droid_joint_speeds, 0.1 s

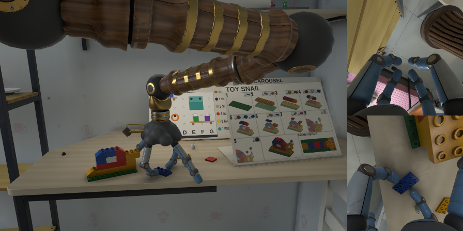R joints 68 84 -110 124 73 -76 90, 523 -315 5, 0 0 -100, 86 -51 0, 41, tips 0 -30 163, 146 0 157, 0 30 163, -146 0 157. L joints 95 91 -69 140 -73 102 -44, 386 427 295, 0 0 -100, 0 -100 0, 30, tips 0 25 178, 25 0 178, 0 -25 178, -25 0 178. Torso joints 375. Camera -227 -487 374, 96 17 -23, 17 -99 -2

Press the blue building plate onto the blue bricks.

[0.00, -0.03, -0.04, -0.03, -0.04, 0.02, -0.01, 0.79, 0.000, 0.000, 0.000, 0.000, 0.000, 0.000, 0.000, 0.000, 0.000, 0.000, 0.000, 0.000, 0.00, 0.00, 0.00, 0.00, 0.00, 0.00, 0.00, 0.85, 0.000, 0.000, 0.000, 0.000, 0.000, 0.000, 0.000, 0.000, 0.000, 0.000, 0.000, 0.000, 0.000]
